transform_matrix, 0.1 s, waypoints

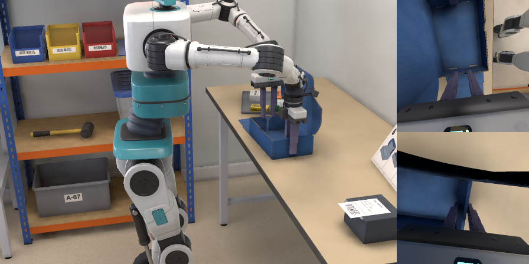R 488 -93 32, 0 0 -100, 17 -99 0, 28. L 453 137 75, 1 -1 -100, -99 -17 -1, 28. Base. Camera 26 -1814 857, 7 92 -40, 100 -9 -2
right matrix: 0.985 0.171 0.002 0.488 0.171 -0.985 0.002 -0.093 0.002 -0.001 -1.000 0.032; gripper: 0.028
left matrix: 0.165 -0.986 0.014 0.453 -0.986 -0.165 -0.008 0.137 0.010 -0.012 -1.000 0.075; gripper: 0.028
base: 0.000 0.000 0.000

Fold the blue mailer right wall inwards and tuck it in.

right matrix: 0.985 0.172 -0.003 0.491 0.172 -0.985 0.001 -0.099 -0.003 -0.002 -1.000 0.034; gripper: 0.004
left matrix: 0.173 -0.985 -0.010 0.451 -0.985 -0.173 -0.001 0.139 -0.001 0.010 -1.000 0.063
